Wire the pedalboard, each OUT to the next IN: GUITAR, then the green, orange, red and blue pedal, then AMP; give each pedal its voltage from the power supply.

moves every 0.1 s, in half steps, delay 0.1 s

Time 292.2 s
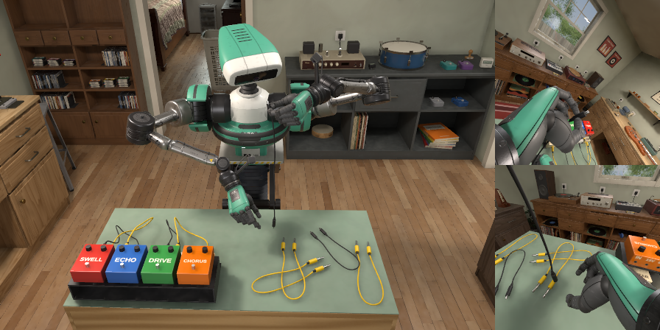C532 R507721518555584494496496400026t515518625i515575625m506544574r490540566l479539560e404659573 L513621516403526504504500600000t518464606i520444607m507455562r490457556l478458551e615640596

R538498499t500501500i500499500m500499500r500500501l500499500e531502481
R526498499t501510498i501490498m500500499r500500499l500500499e524500488
R513498500t499497501i499503501m500500501r500500501l500500501
hold
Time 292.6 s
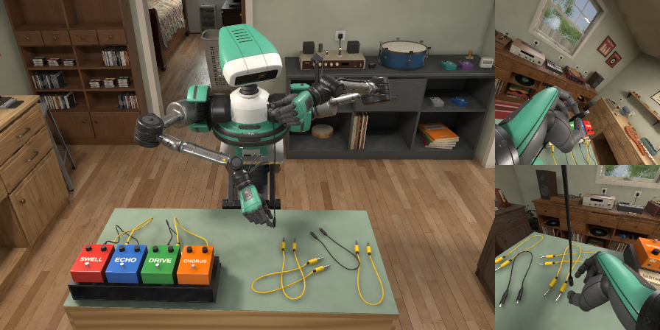C532 R516721518554584494495496400016t515525624i516568625m506543574r490540566l479539559e412659568 L513621516403526504504500600000t518464606i520444607m507455562r490457556l478458551e615640596

Rt499495501 Lt502493498
R500500500t500498500
R500500500498500501500i500501500
R503500495
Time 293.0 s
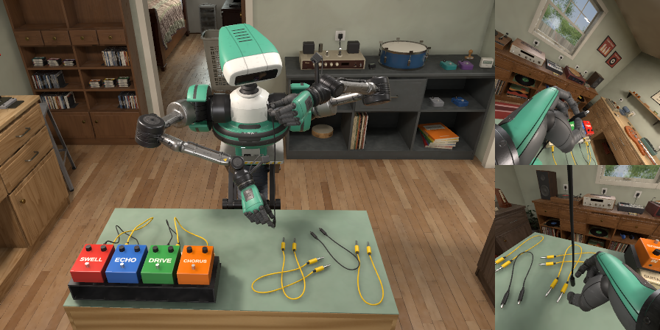C532 R517721518554584494495496400020t515522625i515571625m506543574r490540567l479539560e412659568 L513621516403526504504500600000t518464606i520444607m507455562r490457556l478458551e615640596

R506502492498498504500
hold
hold
hold
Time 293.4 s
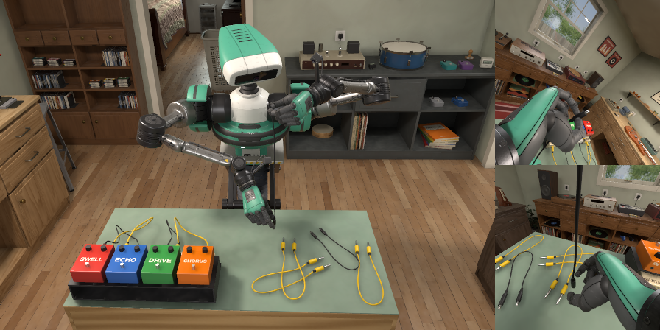C532 R517722517553585493496494400020t515522624i515572625m506543574r490540567l479539560e414659567 L513621516403526504504500600000t518464606i520444607m507455562r490457556l478458551e615640596

hold
hold
hold
Rt500502500i500498500
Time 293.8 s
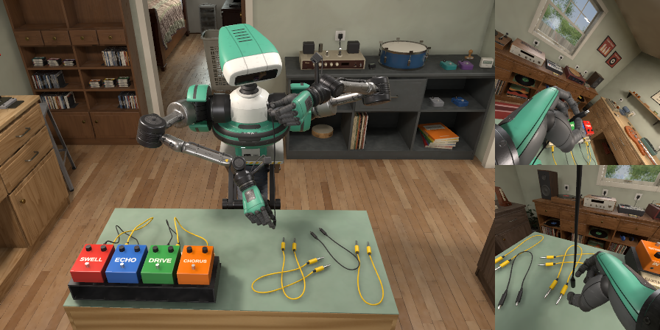C532 R517722517553585493496494400020t515522624i515572625m506543574r490540567l479539560e414659567 L513621516403526504504500600000t518464606i520444607m507455562r490457556l478458551e615640596

R502500499t500505499i500495499m500500499r500500499l500500499
Rt500502500i500498500m500501500
R503500500t500503500i500497500m500501500
R503500500t501510498i501490498m500500498r500501498l500500498
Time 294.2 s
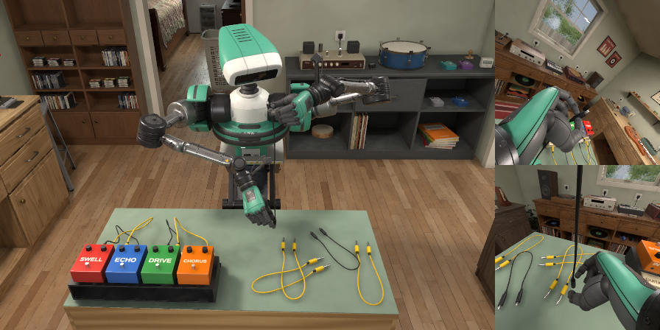C532 R518722517553585493496494400016t515525624i515569625m506544574r490540566l478539559e414659567 L513621516403526504504500600000t518464606i520444607m507455562r490457556l478458551e615640596

Rt500503500i500496500m500499500r500500501l500500501
Rt500505499i500495499r500500501l501500500
Rt501513496i502487496m500500498r500500498l501500499
Rt500499500i500499500m500501501r499500500l501500500
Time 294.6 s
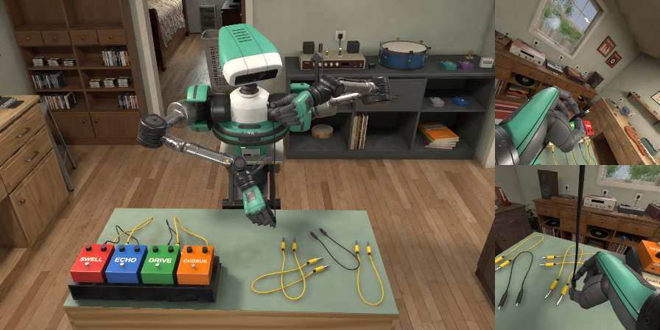C532 R518722516553585493496494400005t515532623i516561624m507543574r490540566l479539559e414659567 L513621516403526504504500600000t518464606i520444607m507455562r490457556l478458551e615640596

Rt501505499i501495499m500500499r500500499l500500499
Rt499492503i498509503m500500502r500500502l500500501
Rt499494502i498507502r500500501l500500501
Lt502493497
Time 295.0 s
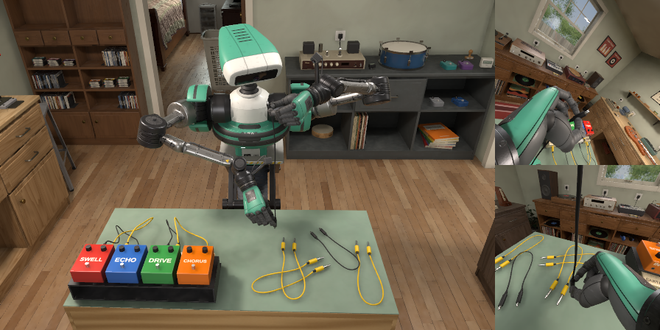C532 R518722516553585493496494400005t515532624i516562625m507543574r490540566l479539559e414659567 L513621516403526504504500600000t518464606i520444607m507455562r490457556l478458551e615640596

Ri500501500
hold
hold
hold
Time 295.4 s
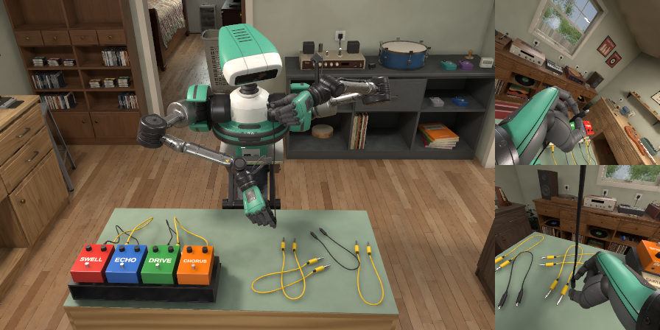C532 R518722517553585493496494400010t515529624i515564626m507543574r490540566l479539559e414659567 L513621516403526504504500600000t519464606i520444607m507455562r490457556l478458551e615640596

hold
hold
R503498500
R504500499
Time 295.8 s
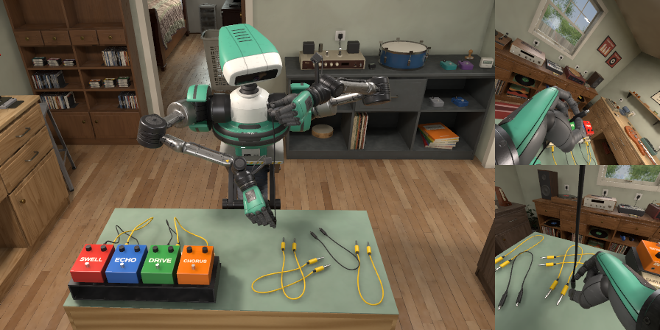C532 R518722516553585493496494400010t515529624i515564626m507543574r490540566l479539559e415659567 L513621516403526504504500600000t519464606i520444607m507455562r490457556l478458551e615640596

R503500500
hold
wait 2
Rt500506500i500494500
hold
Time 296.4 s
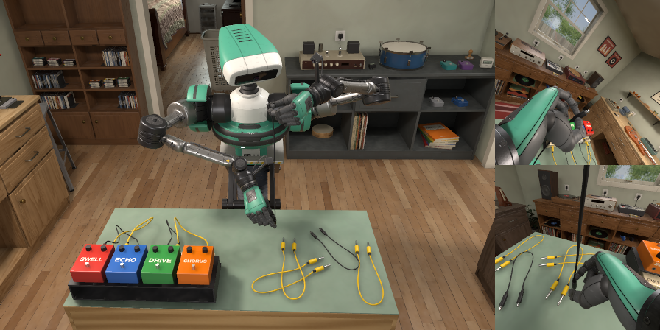C532 R518722516553585493496494400010t515529625i515564626m507543574r490540566l479539559e415659567 L513621516403526504504500600000t519464606i520444607m507455562r490457556l478458551e615640596

Rt501506500i501494500
Rt500505500i501494500
Rt500505500i501494500
Rt501505498i501494498m500500499
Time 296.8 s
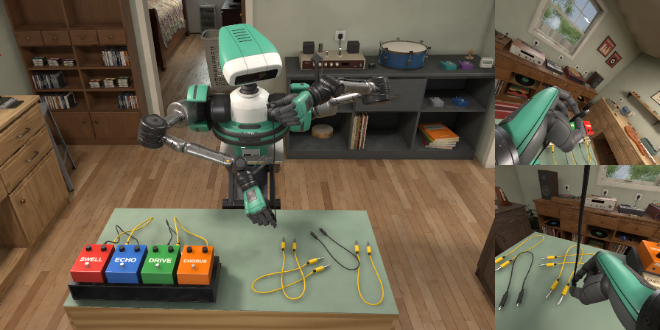C532 R518722516553585493496494400001t515535625i516558627m507543574r490540566l479539559e415659567 L513621516403526504504500600000t519464606i520444607m507455562r490457556l478458551e615640596

Rt501510496i501489495m500500497r500500497l500500498
Rt502515494i503486493l501500497
Rm500500497r500500497
Ri502486495m500500497r500500497l501501497
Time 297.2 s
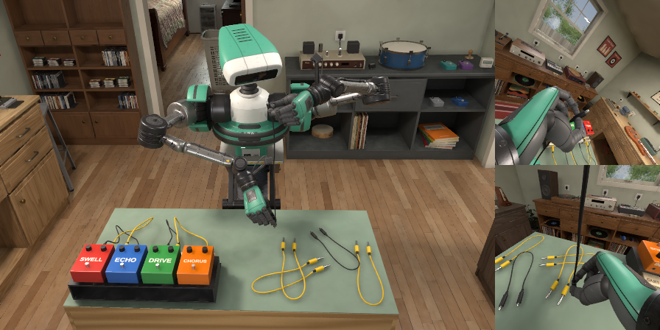C532 R518722516553585493496494400000t515536624i517556625m507544571r490540563l479539557e415659567 L513621516403526504504500600000t519464606i520444607m507455562r490457556l478458551e615640596

Rm500500497r500500497
Rm500500497r500500497l500500498
Rm500500497r500501497l500500498
hold
Rm500500497r500501498l500501498 Lt502492496i500507496
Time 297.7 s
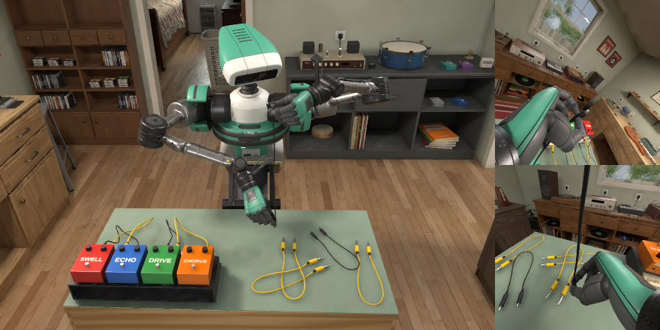C532 R518722516553585493496494400000t515536624i516557626m507544567r490540559l479540553e415659567 L513621516403526504504500600000t519464606i520444607m507455562r490457556l478458551e615640596

R500498500501500502500 L503510500500500497500
R498496501m500500497r500501498l500501498 L506530498499500493500
R490484501499492508500 L510554494499500490500
R477462498500482521500m500501498r500501499l500501499 L515572490500500487500e511518507
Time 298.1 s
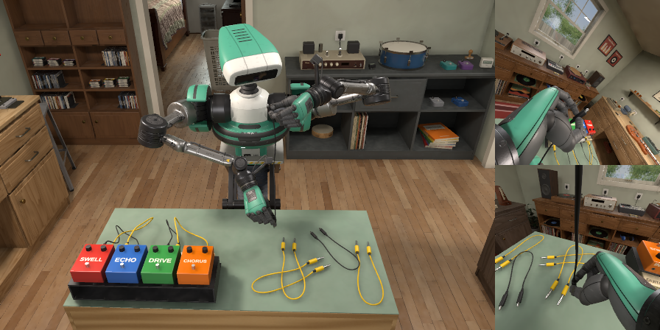C532 R518722517552585494496495400000t515536624i516557626m507544564r490541557l478541552e415659567 L514624516404528504504500600000t520464606i519444607m507455562r490457556l478458551e616641597

R462442498499472533500 L513574491500500487500e509514508
R452426502497464539500r499501499 L510564494499500490500
R446420504495460544500 L504550499499500493500
R446418504491458545500e489432536 L502538499499500493500
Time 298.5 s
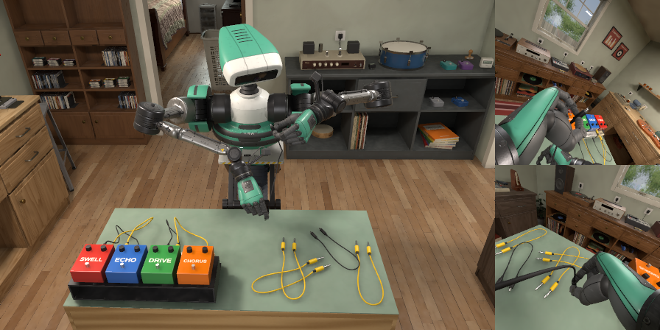C532 R510711517534594500516495401000t515536624i516557626m507545562r490542556l478542551e413646571 L517639514407536504504500600000t520464606i519444607m507455562r490457556l478458551e618644598

R447418503488458544500 L500532500
R446420504484460543500 L500528503500500494500
R446424507481460542500 L501528502
R447424508477460541500 L500526500499500496500
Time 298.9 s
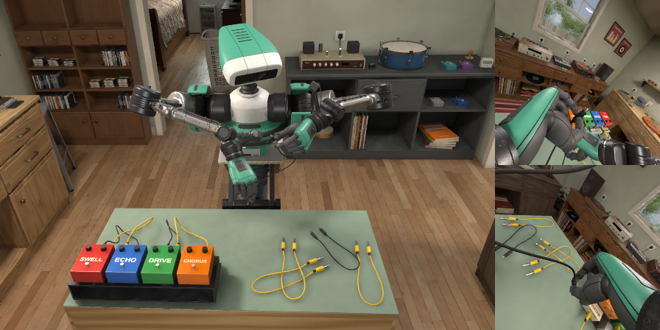C532 R496692517499600494549496413000t515536624i516557626m507545562r490543556l478542551e408633580 L517647514408540503504500600000t520464606i519444607m507455562r490457556l478458551e619646598

R447424508474458538500e472474542 L500528500499500496500
R441426508473458536500 L500528500499500496500t500492496
R438426508469460534500 L500528500500500497500
R438428508466460531500 L500528500502500496500
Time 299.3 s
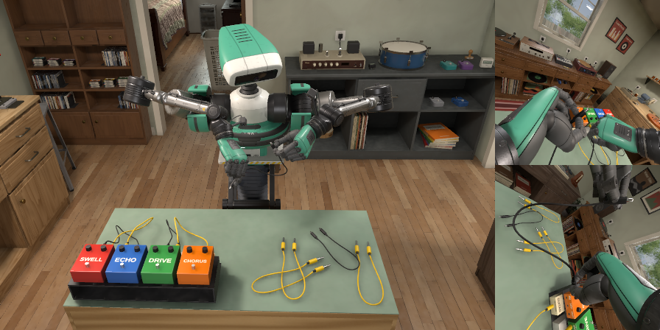C532 R485678518479594475571497430000t515536624i516557626m507545562r490543556l478542551e403629587 L517653514409542503504500600000t520464606i519444607m507455562r490457556l478458551e619647598

R440430509465460530500 L500530500500500494500
R441430511462460527500 L500530500
R442434510463462521500e446528559 L500526500499500496500e501498502
R446440507465464517500 L501522502e500496503
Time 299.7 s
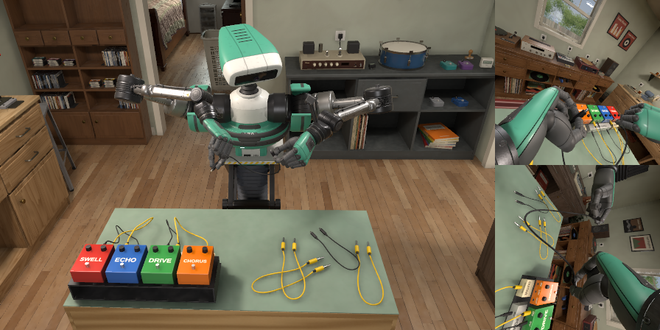C532 R470660519473575440591499458000t515536624i516557626m507545562r490543556l478542551e388634602 L517660514411545504504500600000t520464606i519444607m507455562r490457556l478458551e619648598

R453448503469470513500 L501518502500500497500
R463458503477478509500 L501516502500500497500
R477472501484486506500 L500510500
R490488501
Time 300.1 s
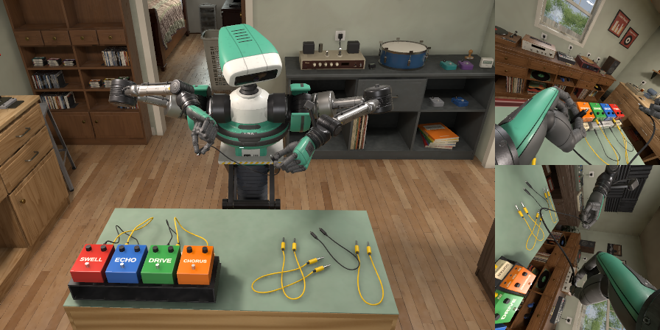C532 R461650519482559421597500477000t515536624i516557626m507545562r490543556l478542551e381641609 L518664514412547503504500600000t520464606i519444607m507455562r490457556l478458551e620649598

hold
hold
Lt499492496
hold
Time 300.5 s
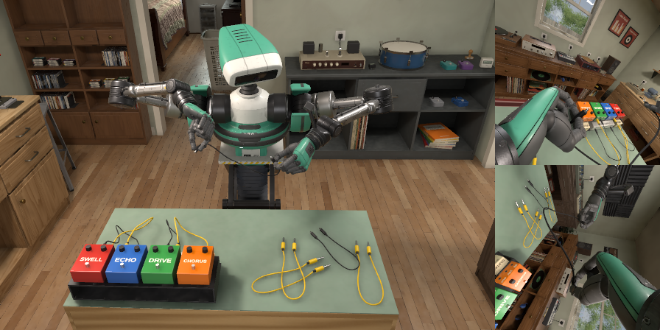C532 R461649519482557420598500478000t515536624i516557626m507545562r490543556l478542551e381641610 L518664514412547503504500600000t520464606i519444607m507455562r490457556l478458551e620649598

hold
hold
hold
hold
